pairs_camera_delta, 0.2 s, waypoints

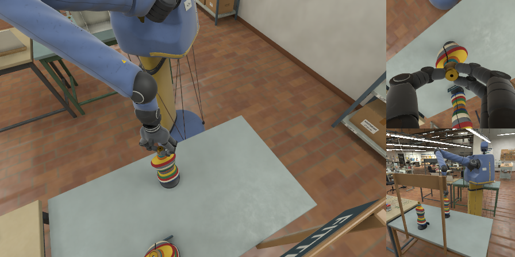R -143 96 827, 1 57 82, 98 14 -11, 15, tips 0 -20 158, 15 18 160, -15 17 159. Base. Camera 1076, -1 -57 -82

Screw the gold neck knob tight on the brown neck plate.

position x=+1 y=-2 z=+0 rotation rx=+0.3 ry=+12.9 rz=+18.4 grip=-15 thumb thumb_x=+0 thumb_y=+14 thumb_z=-7 index index_x=+0 index_y=-12 index_z=-6 middle middle_x=+0 middle_y=-10 middle_z=-5 | base forward=+0 left=+0 turn_left=+0.0
